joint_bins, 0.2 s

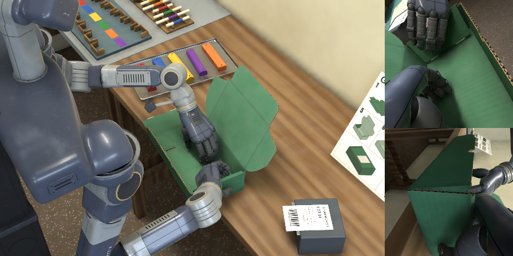R joints -14 -17 19 114 57 -60 -119, 416 -123 36, 75 5 -66, 2 100 9, 23, tips 13 27 123, 21 66 124, 4 64 124, -12 64 121, -28 66 109. L joints 40 45 -80 88 71 -70 -49, 429 36 17, 1 0 -100, -4 100 0, 59, tips 15 -8 124, 20 -81 125, 4 -83 125, -12 -85 122, -27 -87 109. Torso joints 595. Base. Camera -173 -942 1259, 37 61 -70, 84 -54 -3

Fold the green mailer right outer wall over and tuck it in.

128 127 128 125 130 130 125 32 128 125 129 128 129 129 128 129 128 128 128 128 128 128 128 128 128 128 128 128 128 128 155 128 128 128 128 128 128 128 128 128 128 128 128 128 128 128 128 128 128 128
